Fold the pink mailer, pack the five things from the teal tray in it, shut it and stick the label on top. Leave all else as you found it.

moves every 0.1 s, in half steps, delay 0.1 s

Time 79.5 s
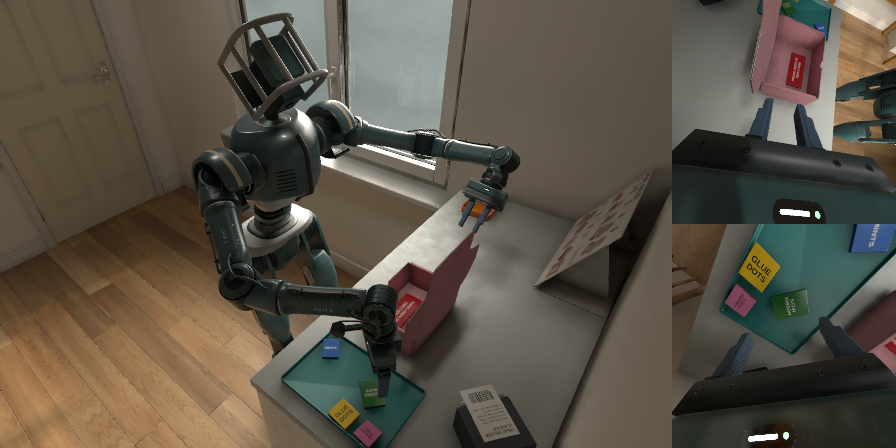C536 R518708389500600500486500599093e448659413 L588681487448571452424487564030e572656572

R488544513
R497516505
hold
hold
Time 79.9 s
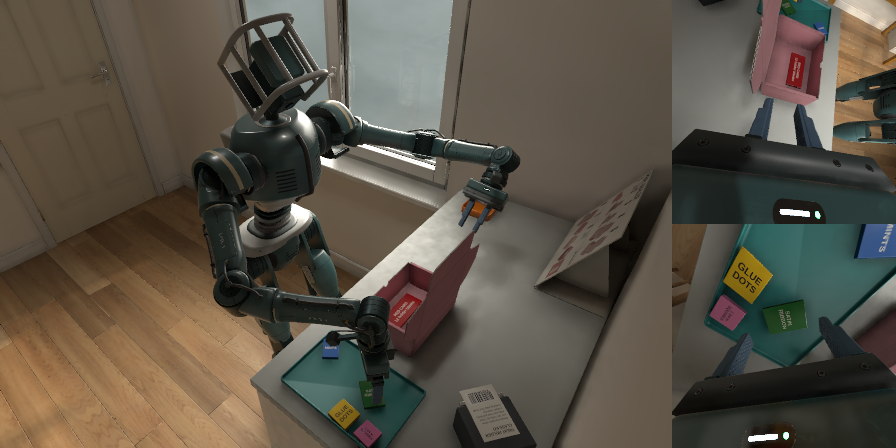C536 R516716391500600500486500599093e444664413 L588680487448571452424488564030e572656572

R498534504500502500500
R497564508500504500500
R497564508
R500538503
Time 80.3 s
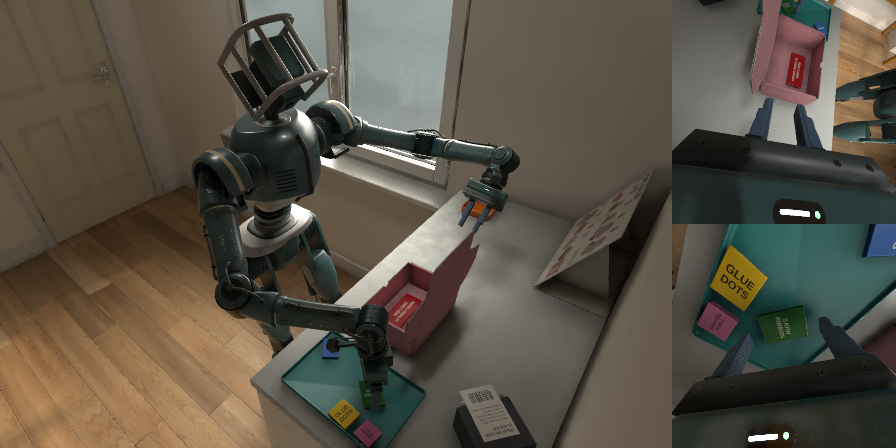C536 R516725392500600500488500599093e444668415 L588681487448571452424487564030e572656572

R501524502
R500516500
R500510500
hold
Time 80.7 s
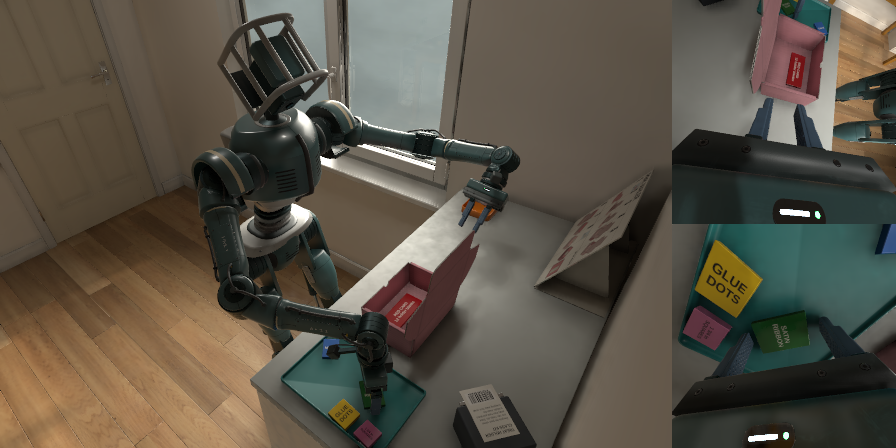C536 R516729393500600500488500599093e445669416 L588681487448571452424487564030e572656572

hold
R500500500500500500460
R500500500500500500460
R500500500500500500460
R500500500500500500460
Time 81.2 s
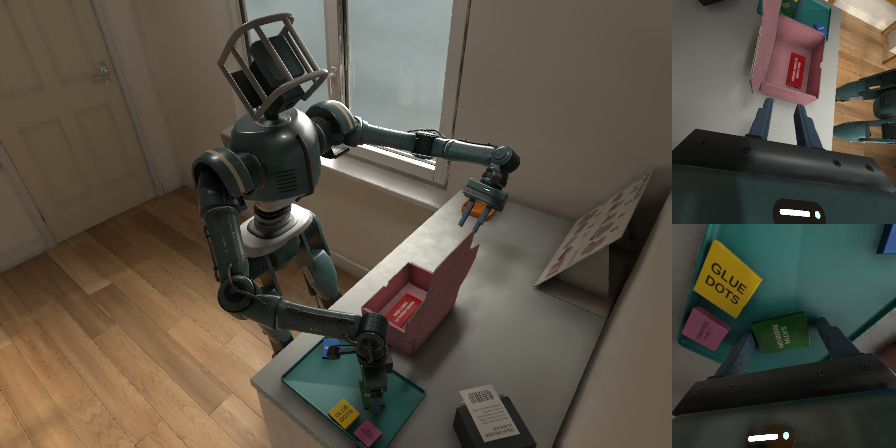C536 R516730393500600500488500599079e445670416 L588681487448571452424487564030e572656572

R500500500500500500460
R500500500500500500490
R500500500500500500490
R500500500500500500490
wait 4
R499476498
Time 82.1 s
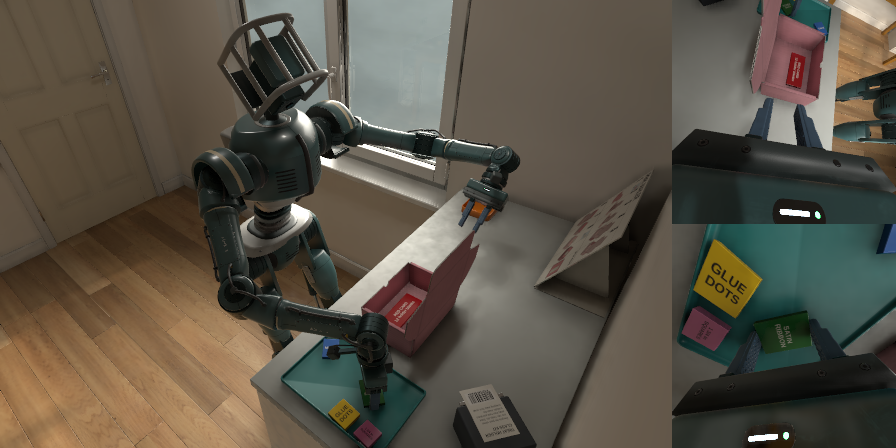C536 R516729393500600500488500599067e445670416 L588681487448571452424487564030e572656572

R495452497
R471444491500490500500e467474480
R445450491501480502500e442474476
R438454511501474502500
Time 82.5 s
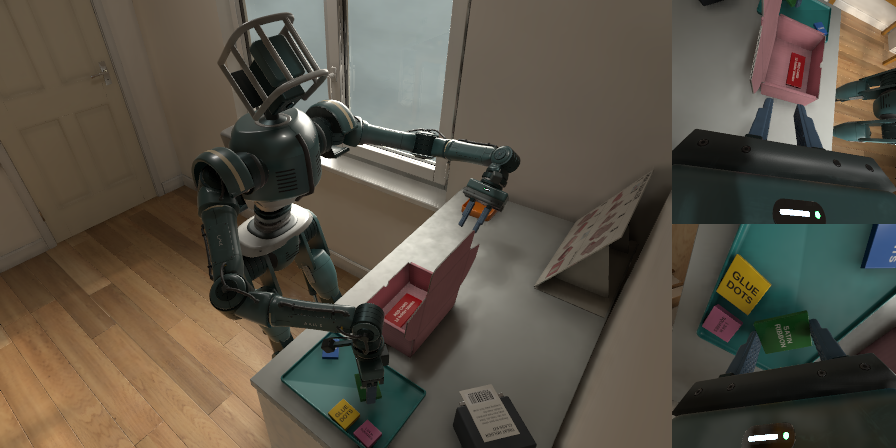C536 R512720391500600499483501599067e441667414 L588680487448571452424487564030e572656572

R453452537503474500500
R484446561501474502500
R511442575501474502500
R533448582500474500500
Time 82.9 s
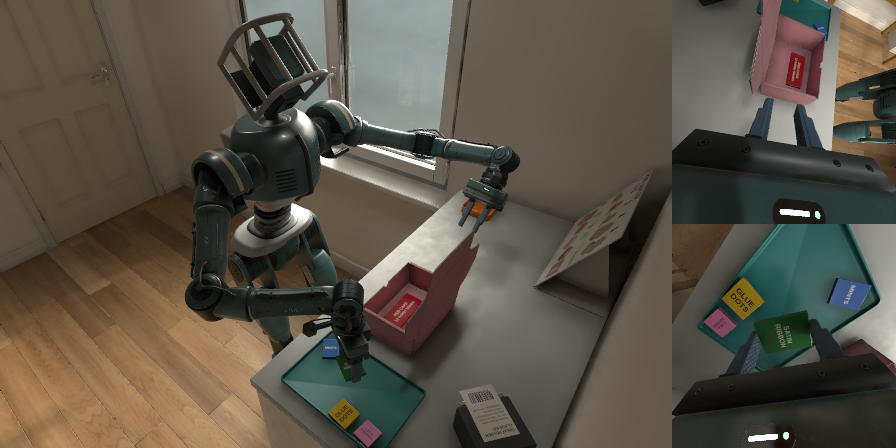C536 R504709400500600499465501594067e430663410 L588680487448571452424487564030e572656572

R544458586500472500500
R551474585501474502500
R559490584501474502500e567500517
R564502582500474500500e571500521
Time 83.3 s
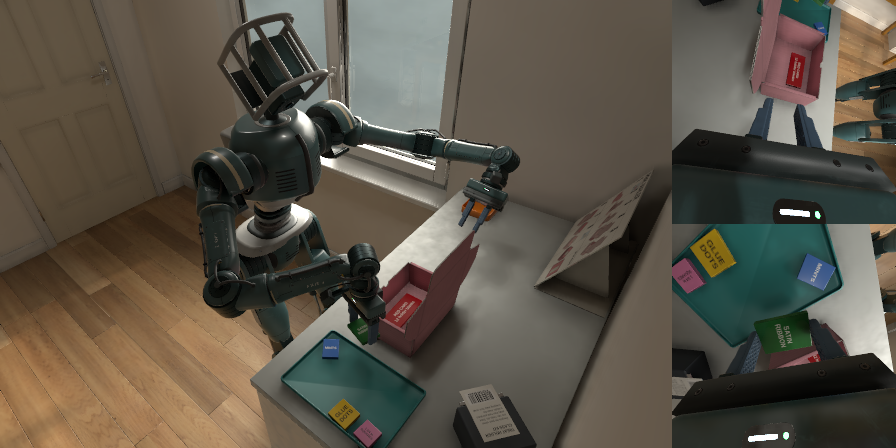C536 R514702419500600500447500585067e440663412 L588680487448571452424487564030e572656572

R567508582502474499500
R568508579502474499500
R568510579500474500500
R567510582499478498500
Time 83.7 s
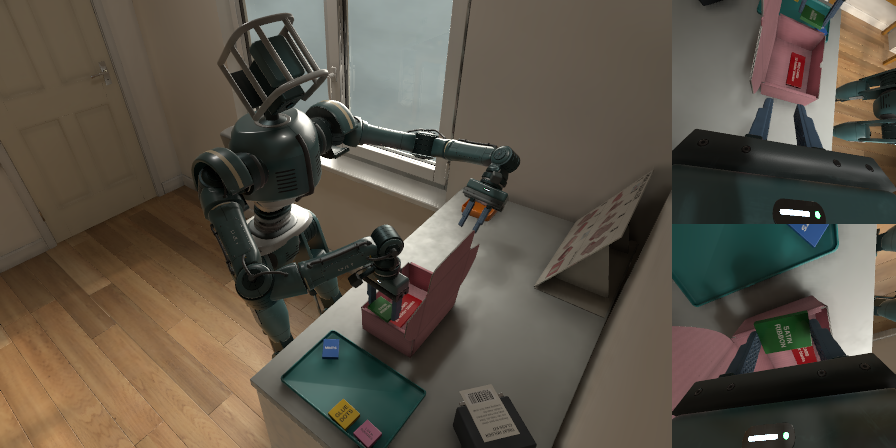C536 R529703436500600500431500573067e455663418 L588680487448571452424487564030e572656571

R566510580499484498500
R568510579502490499500e568494552
R566510578e566490556
R560508570
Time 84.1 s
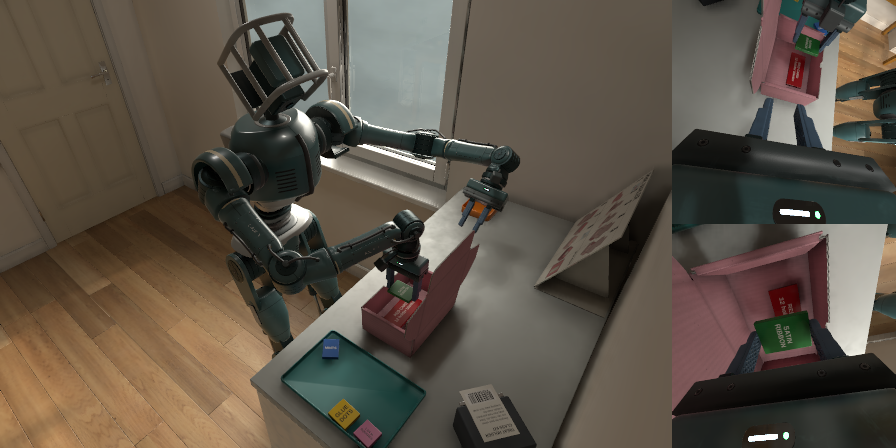C536 R543706453499600500424499565067e471663428 L588680487448571452424488564030e572656571

R547506558
R527504532
R509502511499500498500
hold
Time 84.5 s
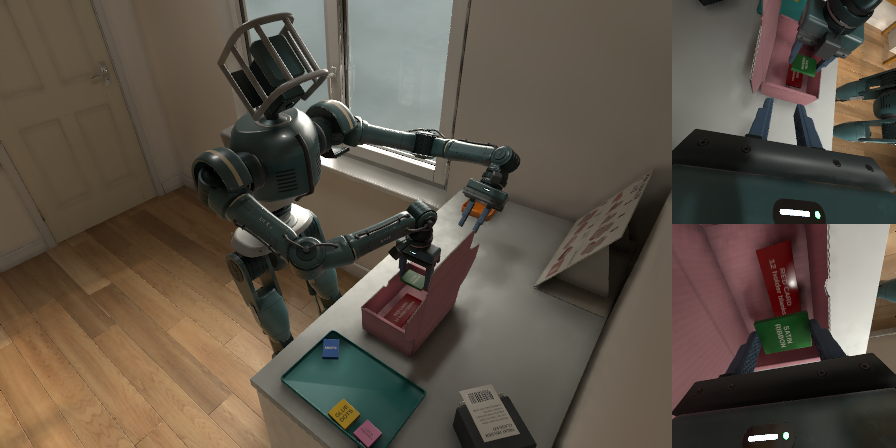C536 R551707463500600500424500565067e481662439 L588681487448571452424487564030e572656572

hold
R500532500
R500566500
R500582500
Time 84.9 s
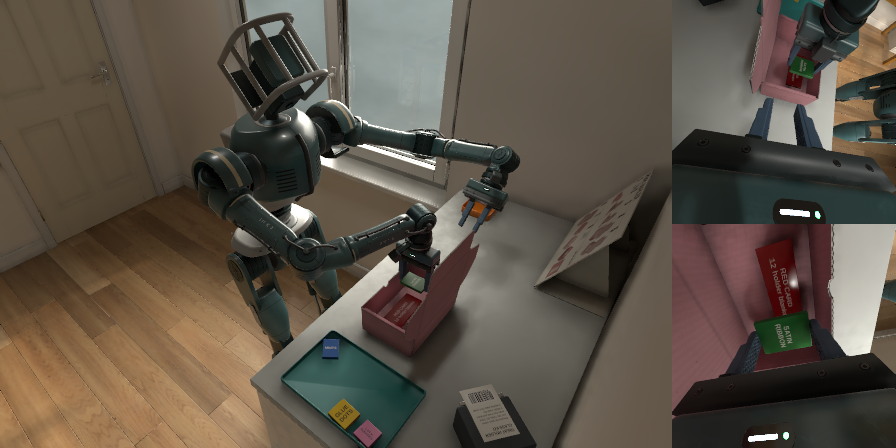C536 R551712463500600500424500565067e481663439 L588680487448571452424488564030e572656572

R500576500
R498556501
R498534501
R500516500
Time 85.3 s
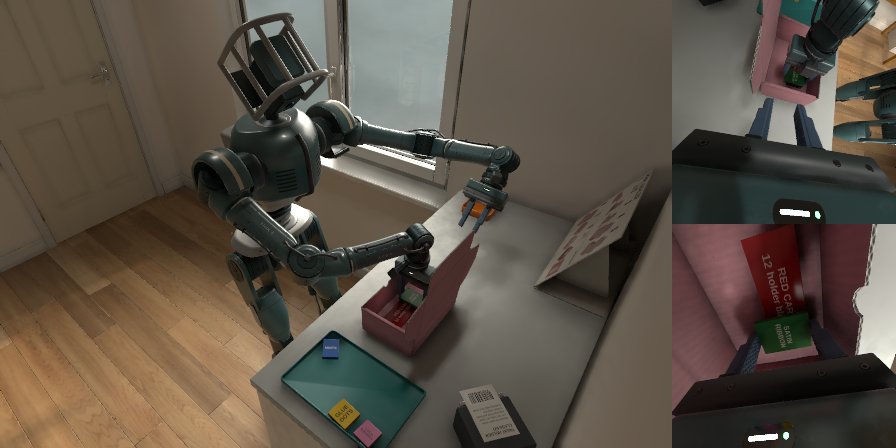C536 R551726463500600500424500565067e479670442 L588681487448571452424487564030e572656572

R500510500500500500514
R500504500500500500513
hold
hold
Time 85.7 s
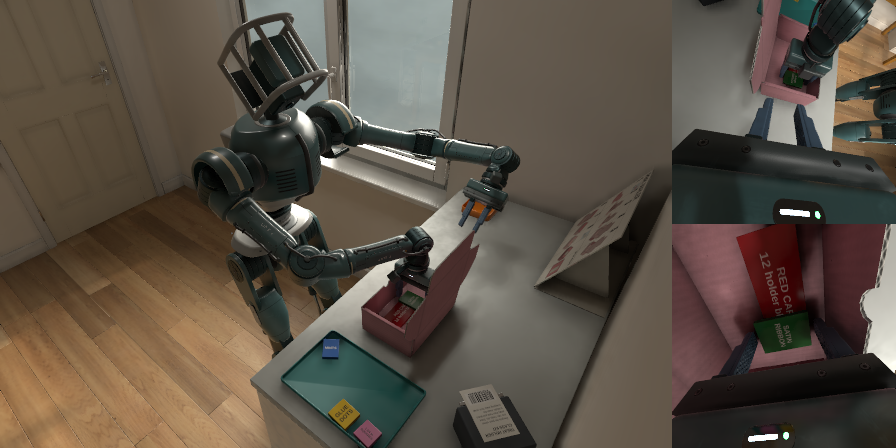C536 R551727463500600500424500565080e479671442 L588681487448571452424487564030e572656572

R502500499
hold
R500500500
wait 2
R500476500e502484490
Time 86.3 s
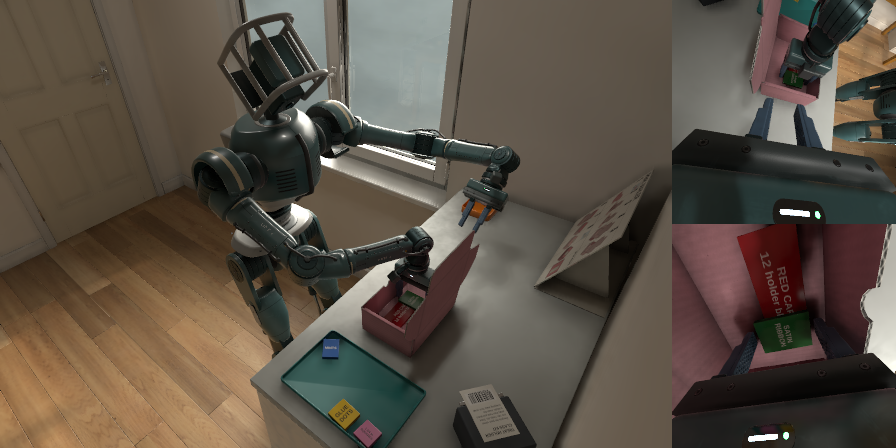C536 R551727463500600500424500565080e479671442 L588680487448571452424487564030e572656572

R499448498
R491424487
R481416474500498500482
R467426452501490502500
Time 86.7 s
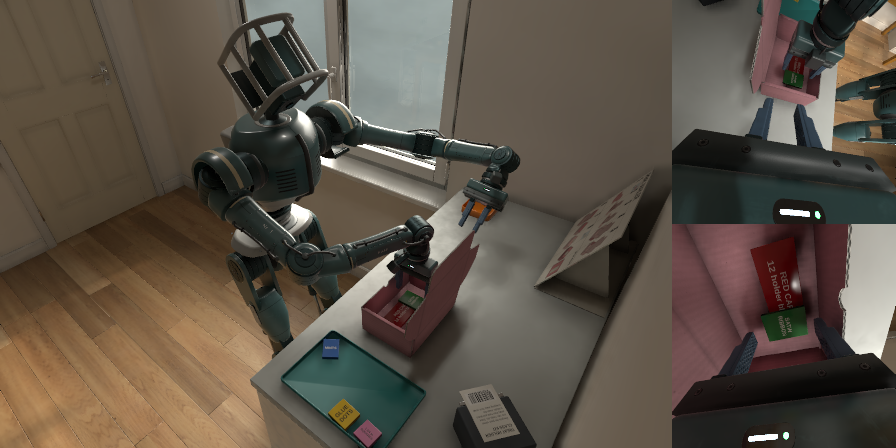C536 R550715461500600500424500565080e479667439 L588681487448571452424487564030e572656572

R453444435501480502500
R441460424501472502500e441480434
R432472424501468502500
R426482432501468502500
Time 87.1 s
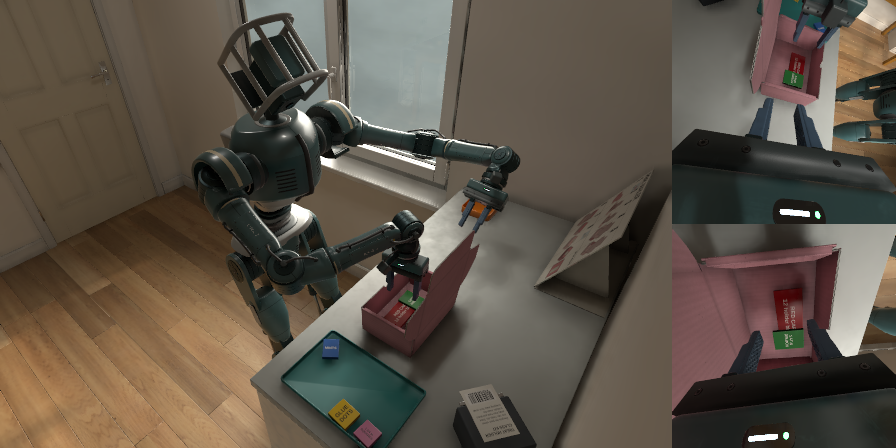C536 R537703445500600500413500550062e467661424 L588681487448571452424487564030e572656572

R418492438501468502500
R412504446498468501500
R409516452498468501500
R410528456501468502500
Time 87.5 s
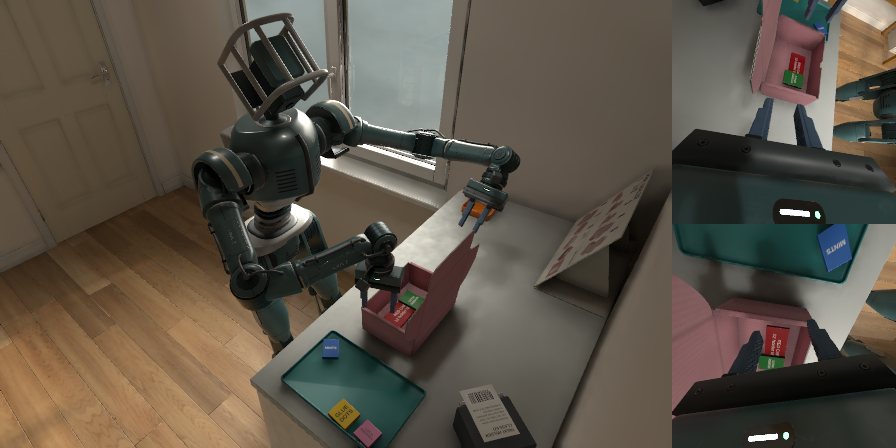C536 R521703435501600499405501530062e453662416 L588680487448571452424487564030e572656572

R413534456501468502500e404498474
R414540458501472502500
R415542459501478502500
R425538464
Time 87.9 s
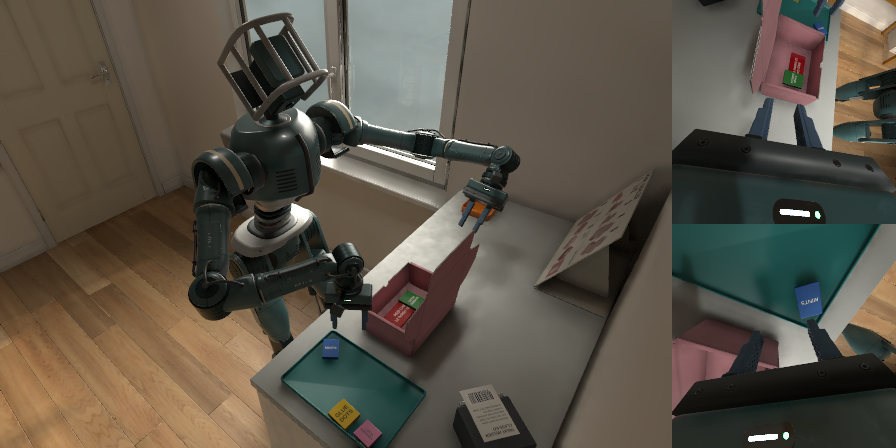C536 R503711425501600500400501509062e432662410 L588680487448571452424487564030e572656572

R438530471
R464516483
hold
hold
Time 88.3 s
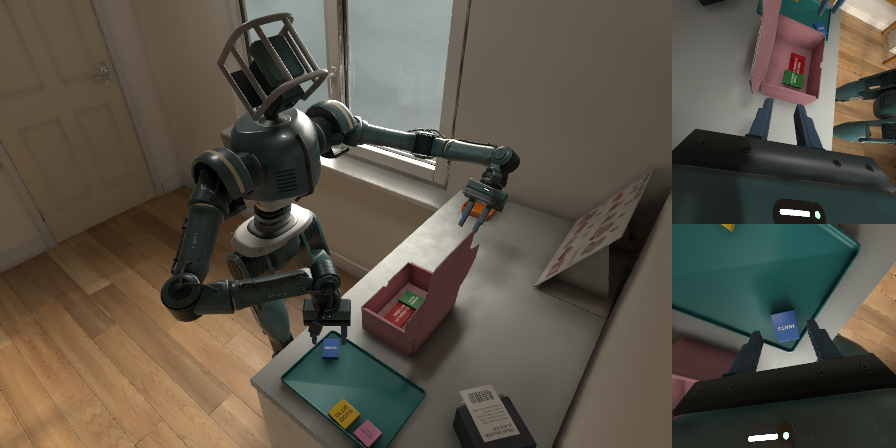C536 R492716420501600500400501506062e418662410 L588680487448571452424487564030e572656572

hold
R501534502
R503564503500502500500
R501564504
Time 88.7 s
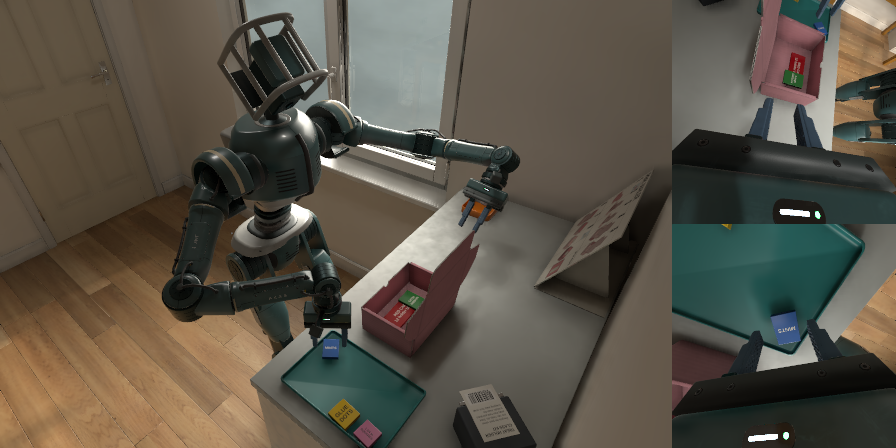C536 R492722420500600500400500507062e418664411 L588681487448571452424487564030e572656572

R503540503
R500524500
R500518500500500500460
R500510500500500500460
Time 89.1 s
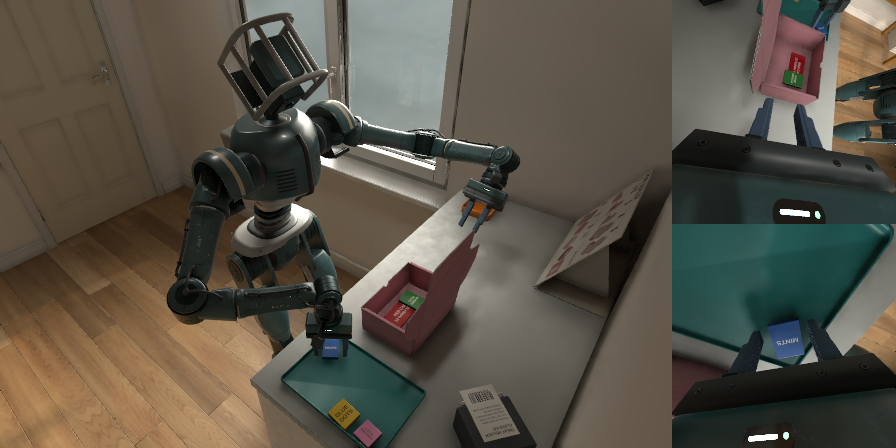C536 R492729421500600500400500507062e418667411 L588680487448571452424487564030e572656572

R497502500500500500460
R497500500500500500460
R497500500500500500460
R498500501500500500490
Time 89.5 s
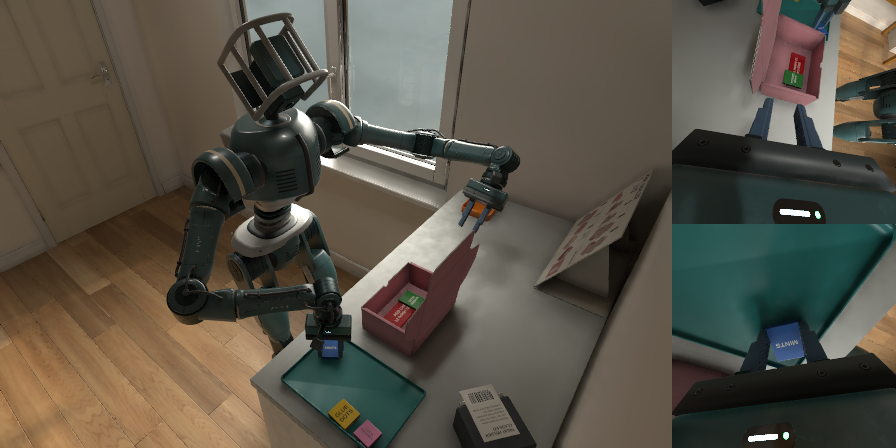C536 R492730421500600500400500507041e418667412 L588680487448571452424488564030e572656572

R498500501500500500490
R500500500500500500490
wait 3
R500476500
R503450500500498500500
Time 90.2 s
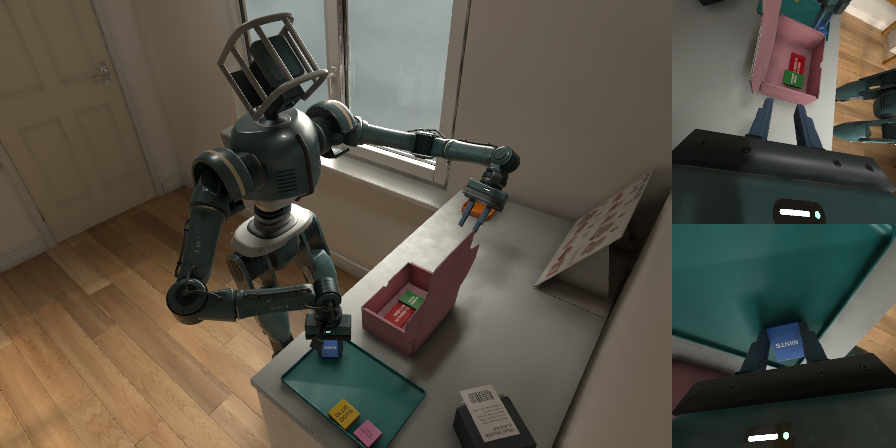C536 R492729421500600500400500507041e418667412 L588681487448571452424487564030e572656572

R518428508500482500500e518470487
R535420520500462500500
R556424531500448500500
R569440538501444502500
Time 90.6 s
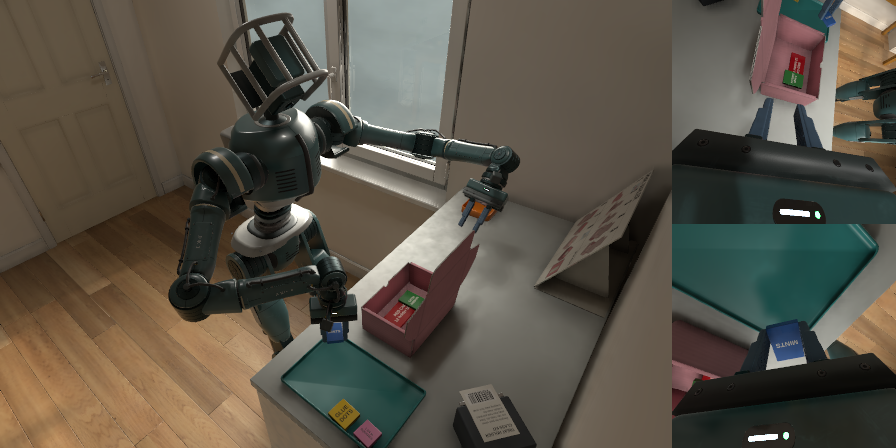C536 R497714424501600500401501488041e422662410 L588681487448571452424487564030e572656572

R578454542500444503500
R585464544500442500500
R589476545500442500500
R589488545500444500500
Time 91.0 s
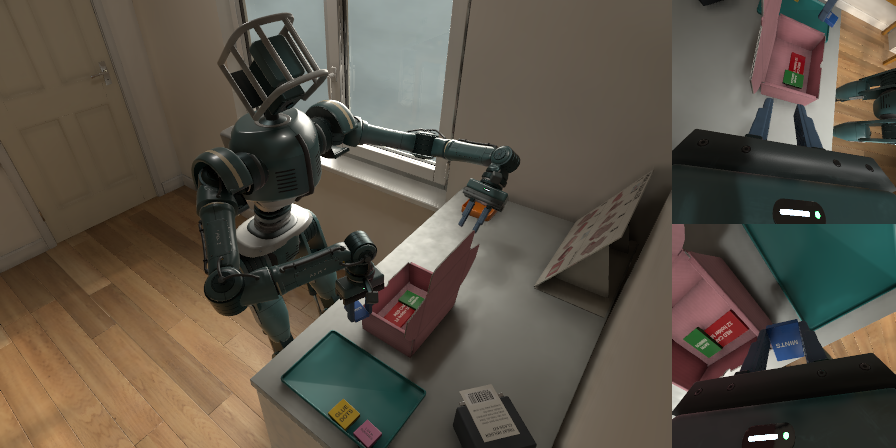C536 R516704434499600500418500443041e446659412 L588680487448571452424488564030e572656572

R591502546500454500500
R590512544500468497500
R579516540500482497500
R564516532
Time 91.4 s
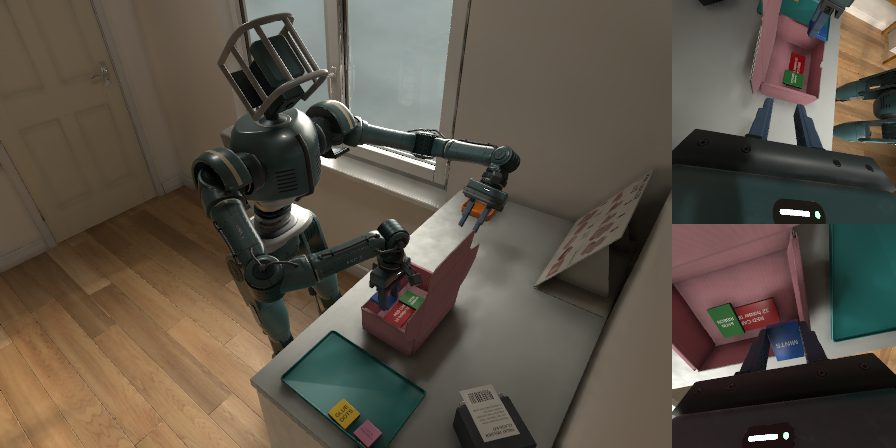C536 R535706443500600500435500424041e464659421 L588681487448571452424487564030e572656572

R537510519e534492521
Re510494505
hold
R499500498
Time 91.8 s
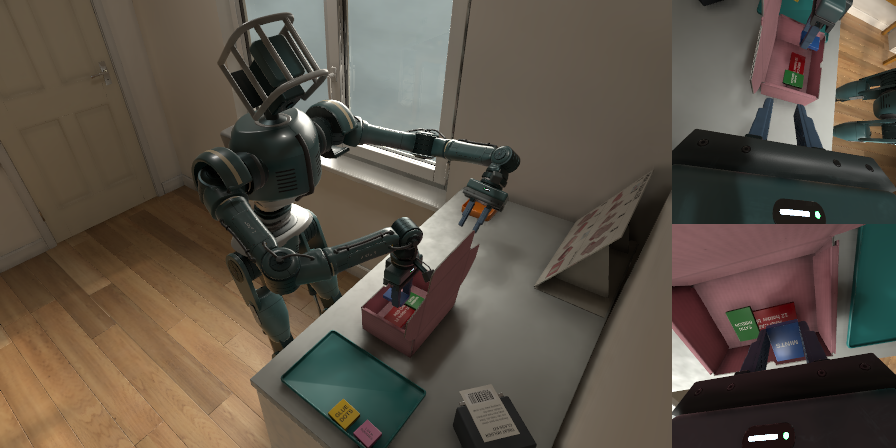C536 R539707446500600500435500424041e468658424 L588680487448571452424488564030e572656572

R502506499
R500534500
R498564501
R498580501
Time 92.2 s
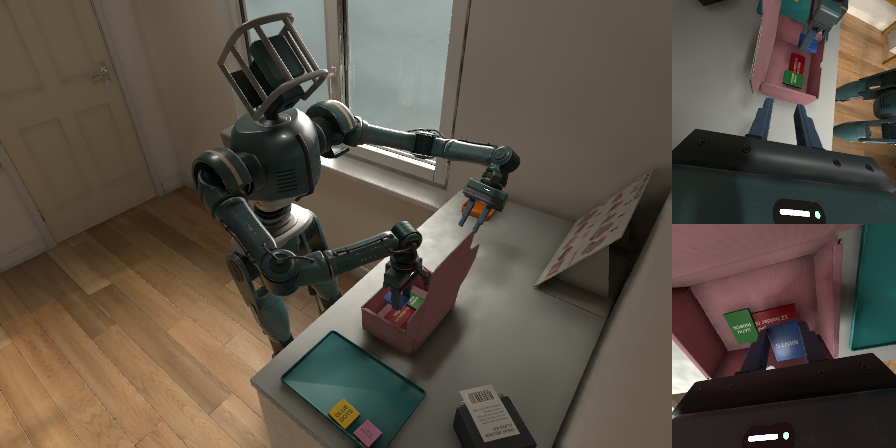C536 R540712446500600500435500424041e468660424 L588680487448571452424487564030e572656572

R501576502
R501556502
R500532500
R500516500
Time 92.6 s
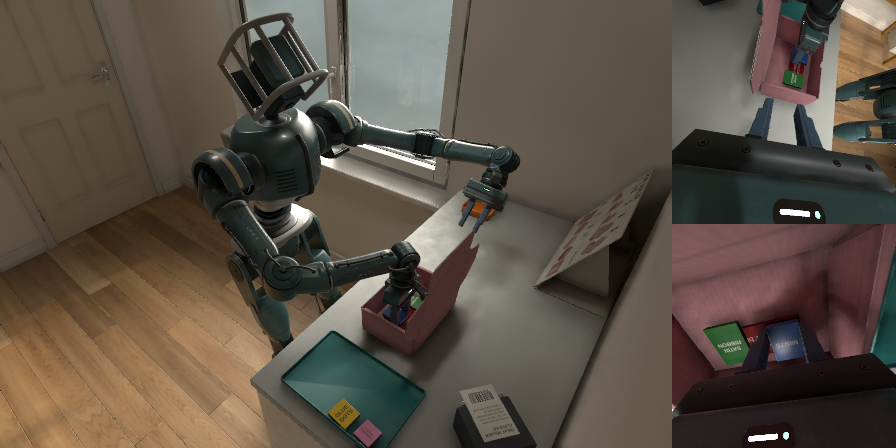C536 R540726446500600500435500424041e467667427 L588681487448571452424487564030e572656572

R500508500500500500514
R500504500
hold
hold
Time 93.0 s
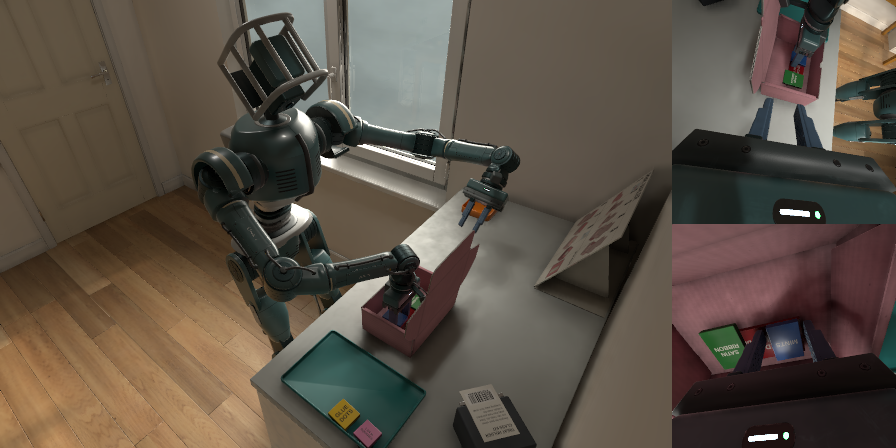C536 R540727446500600500435500424055e467668427 L588681487448571452424487564030e572656572

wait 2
R500476500
R500448500
R500420500e505460485
R498408501500502500500
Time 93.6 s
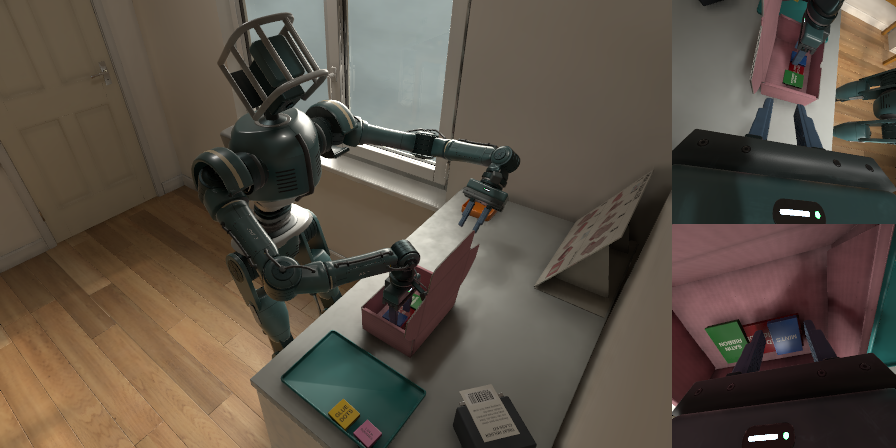C536 R540720446500600500435500424055e467663425 L588680487448571452424487564030e572656572

R487416488497516500500
R470438468496534501518
R455464441494548500500
R444486422493558501500
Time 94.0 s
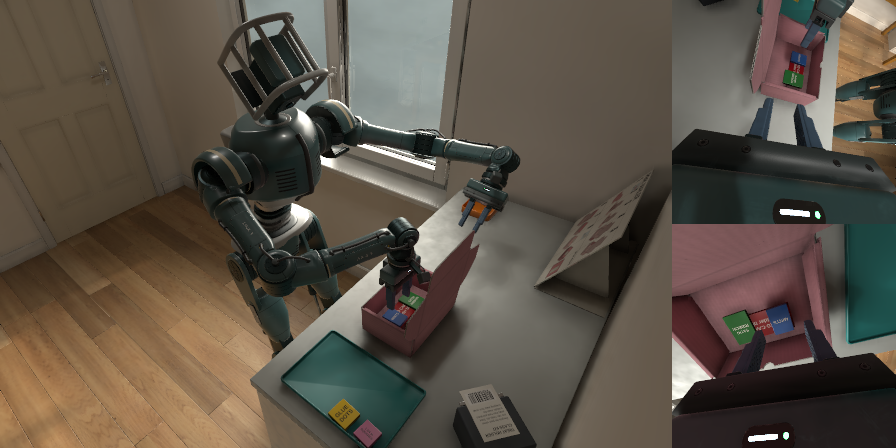C536 R537705443500600498426499433057e465658422 L588681487448571452424487564030e572656572

R439498413493560501500
R442498413493560501500e436496468
R440498412492560499500e438492471
R440500412492560499500e440494475
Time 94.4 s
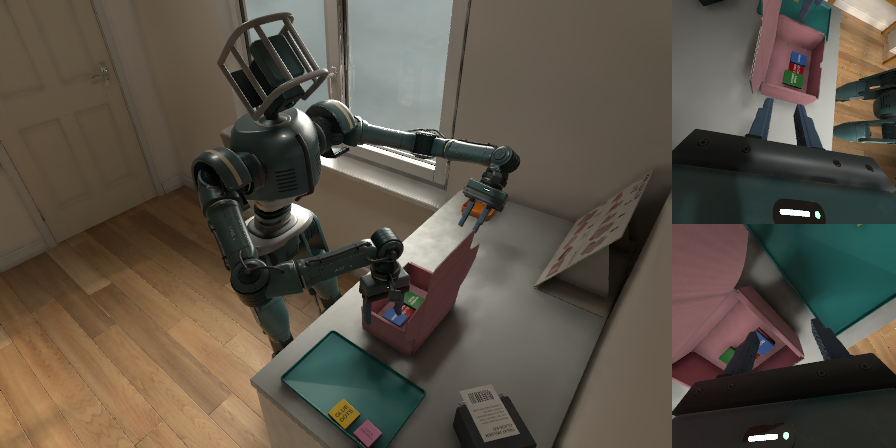C536 R523703423498600493403496476073e449657413 L588681487448571452424487564030e572656572

R443504412493560501500e445496481
R445510411493560501500
R447518411492560499500
R453528411492560499500
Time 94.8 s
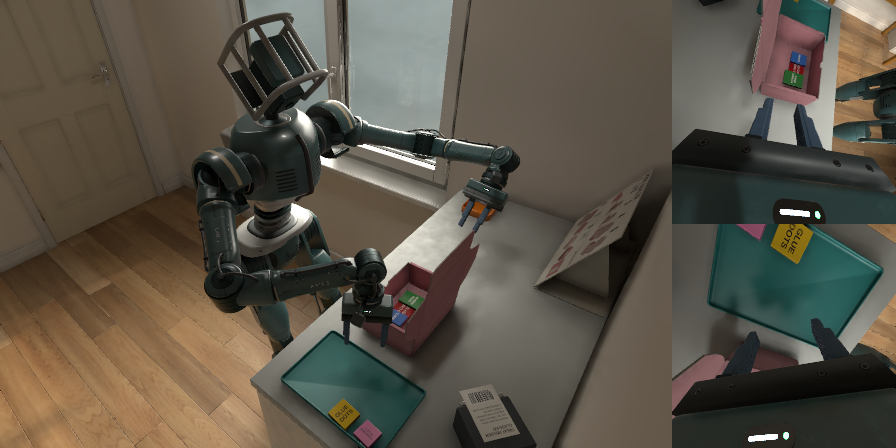C536 R512704406495599490401496515073e440657410 L588680487448571452424487564030e572656572

R457534410492560499500
R461542415493558501500
R469538424493550501500
R475534437494542500500
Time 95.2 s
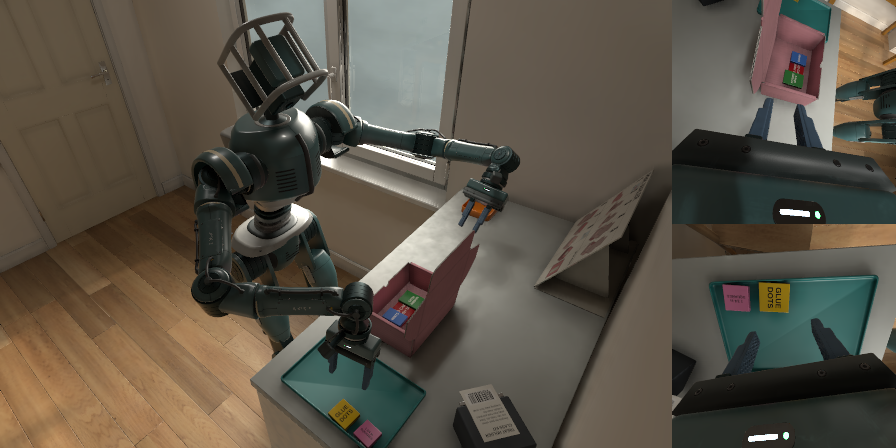C536 R502711388490599488417498556073e435659410 L588680487448571452424488564030e572656572

R487518466496524498500
R495506488
hold
hold
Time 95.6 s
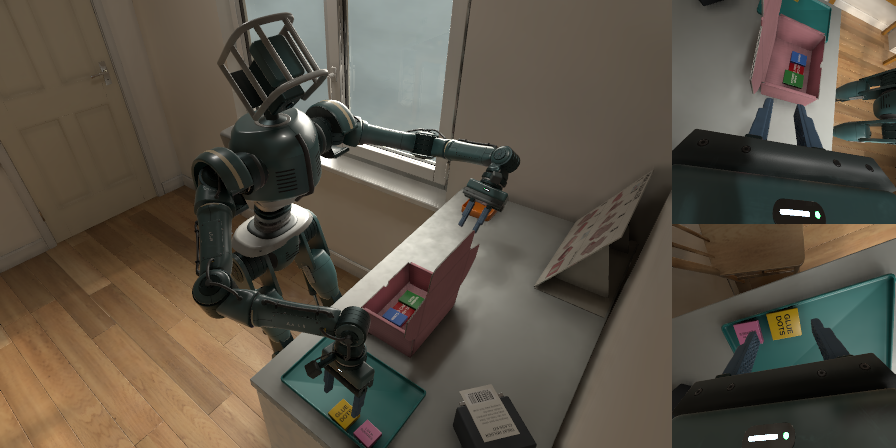C536 R499715379488599488430500572073e435660410 L588680487448571452424487564030e572656572

R498534504500502500500e498506501
R497564505500504500500
R497564505
R500542503
